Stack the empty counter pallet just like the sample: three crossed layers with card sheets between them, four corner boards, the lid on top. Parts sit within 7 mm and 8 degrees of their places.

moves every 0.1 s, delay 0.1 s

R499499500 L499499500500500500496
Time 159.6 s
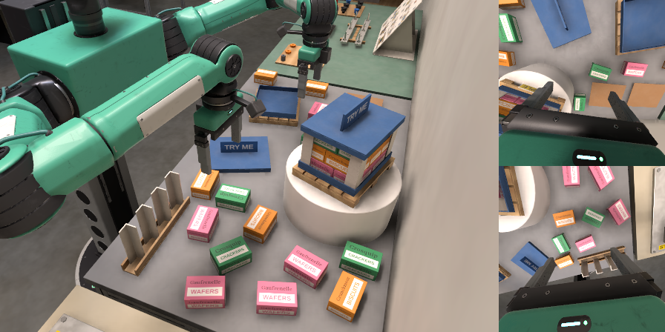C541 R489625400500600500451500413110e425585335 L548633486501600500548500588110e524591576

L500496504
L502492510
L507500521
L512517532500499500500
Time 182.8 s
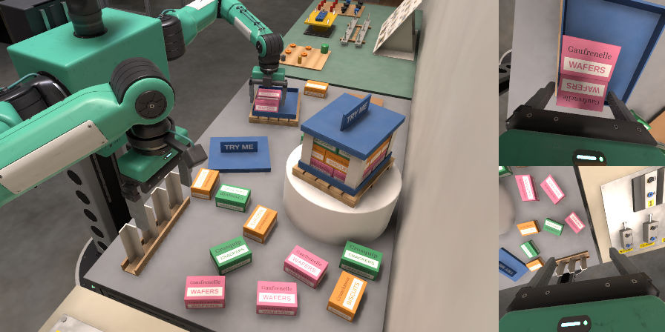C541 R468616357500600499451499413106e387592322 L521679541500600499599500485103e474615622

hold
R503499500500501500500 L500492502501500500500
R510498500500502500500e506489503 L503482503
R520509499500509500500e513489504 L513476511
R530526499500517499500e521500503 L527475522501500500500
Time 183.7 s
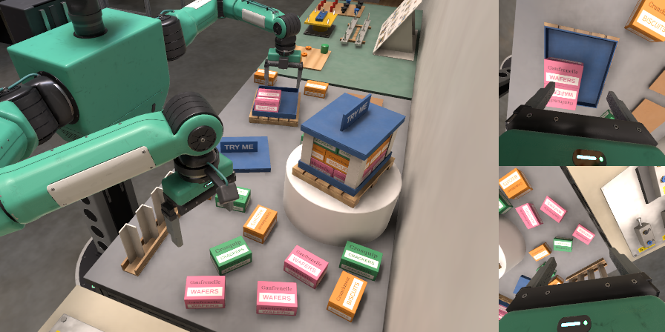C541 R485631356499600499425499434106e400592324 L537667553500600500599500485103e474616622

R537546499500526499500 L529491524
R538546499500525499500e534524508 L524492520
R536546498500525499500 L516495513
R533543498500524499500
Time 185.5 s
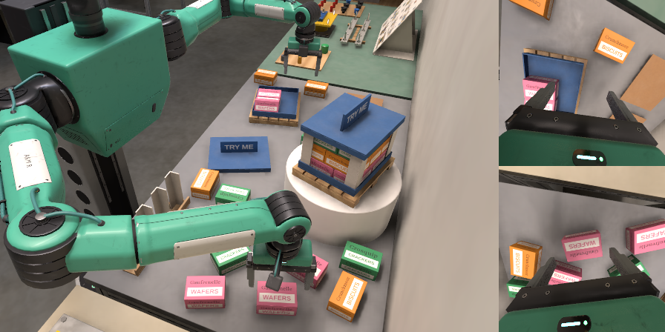C541 R519676353500600499400500507106e428611333 L553663566501600501599500485103e478615621

hold
L499499499
hold
R498503499500500500495
R497512499
R497518499
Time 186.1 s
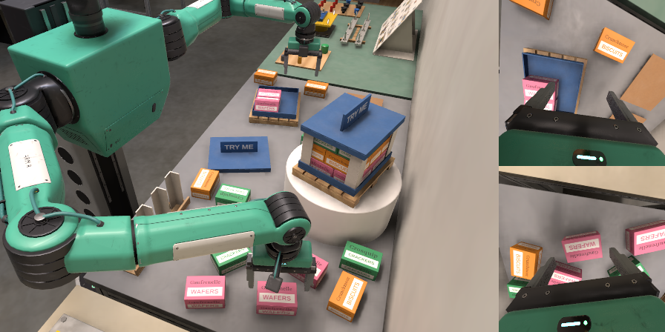C541 R519677353500600499400500507101e428611332 L553663565501600501599500485103e478615621

R498519499
R498517499
R498514500
R499509500
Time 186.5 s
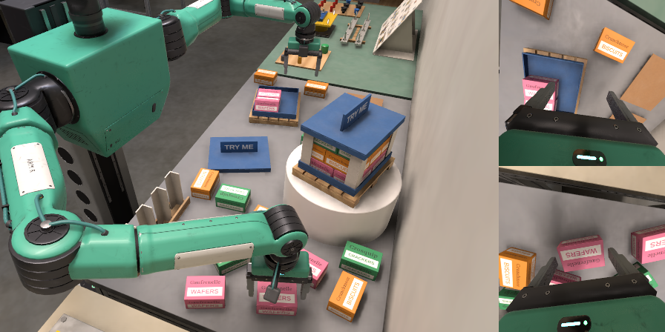C541 R518685352500600499400500507101e428615332 L553663565501600501599500485103e478615621

R499504500
hold
hold
R499499500501500500477
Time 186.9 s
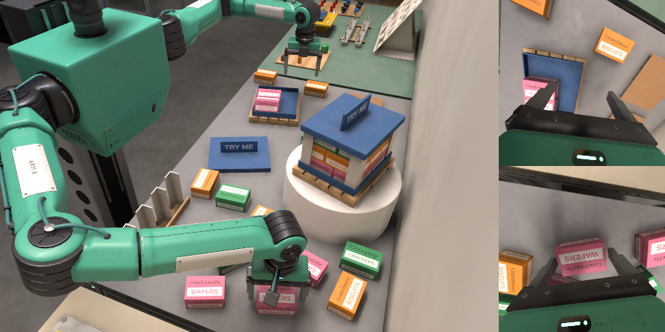C541 R518688353500600499400500507101e429617333 L553663565501600501599500485103e478615621

hold
hold
hold
R498494500
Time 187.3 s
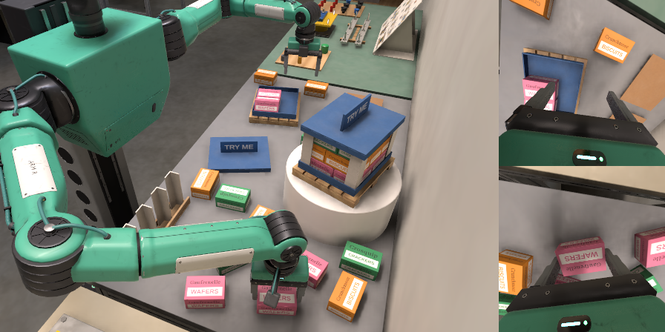C541 R518688353500600500400500507085e429617333 L553663565501600501599500485103e478615621

R498481503499500500492
R496470511499497500500
R491467526500490500500e499481500 L498498500
R487469538501484500500
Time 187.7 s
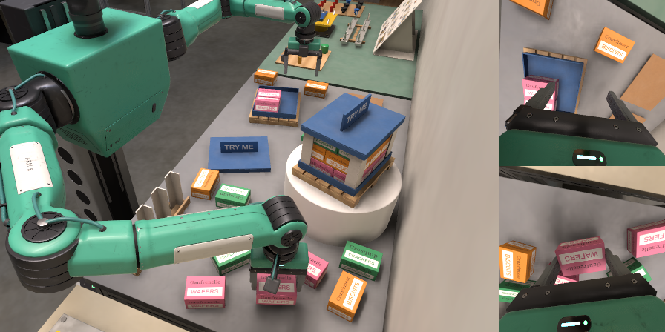C541 R518679356500600499400500503085e428613332 L553663565500600501599500485103e478615621

R485473546500481500500
R484476551500480500500
R483478552500480500500
R483480552501481500500
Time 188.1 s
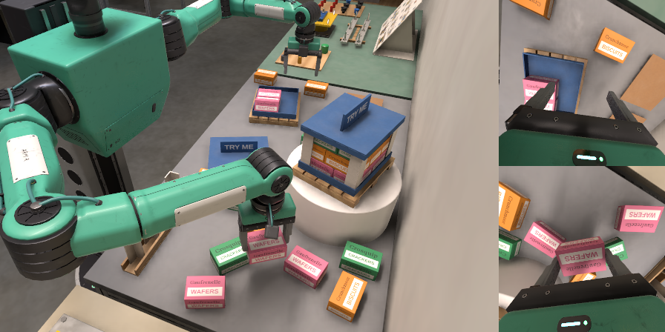C541 R512668377500600499403500474085e429606333 L553662565500600501599500485103e478615621

R483480553501481500500
R484481552500481501500
R484481551500481501500
R484482548501482500500e519489516
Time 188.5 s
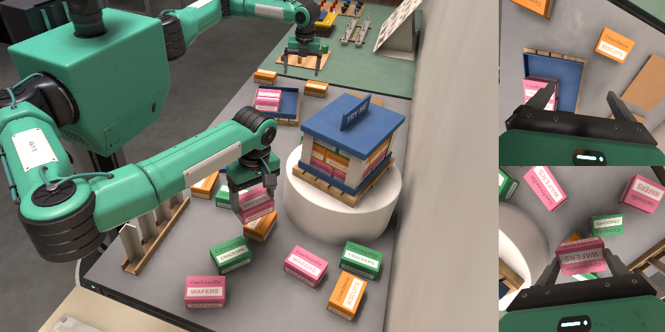C541 R506660401500600499415499448085e435602338 L553662565501600501599500485103e478615621

R486484543501484500500e518490516
R488485537501486500500e517491516
R490488531500488500500
R492492522500492500500
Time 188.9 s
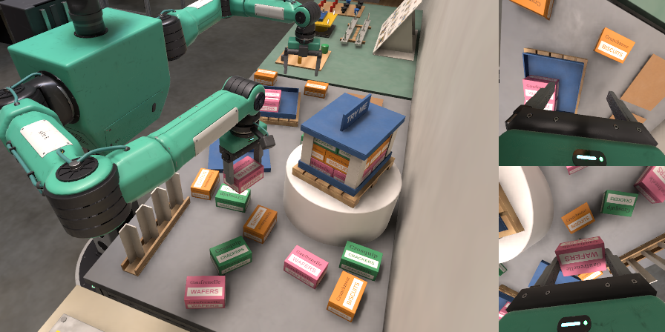C541 R501653419500600500429500429085e443597344 L553662565500600501599500485103e478615621

R495496511501496500500
hold
hold
hold
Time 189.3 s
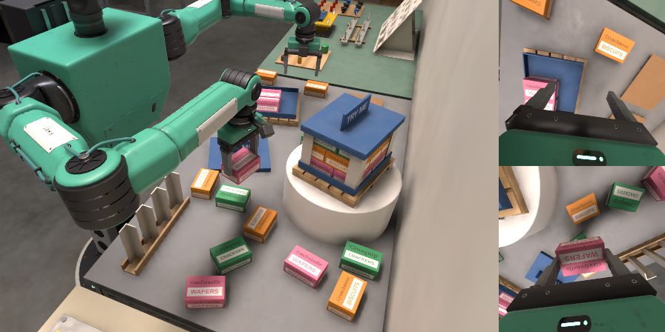C541 R499652424500600500434500425085e446596347 L553662565501600501599500485103e478615621

B500502500
B498508501
B496518503
R499498502 B494529505
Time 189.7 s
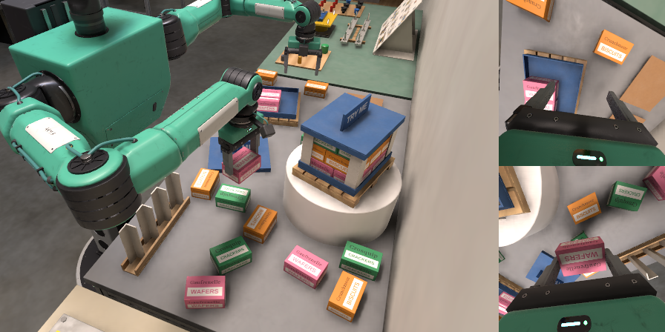C541 R500652425500600501434500425085e447596349 L554662567501600501599500485103e478615622

B492538507
R500499503499500500500 B490546509
R499499501 B488554510
B487559511
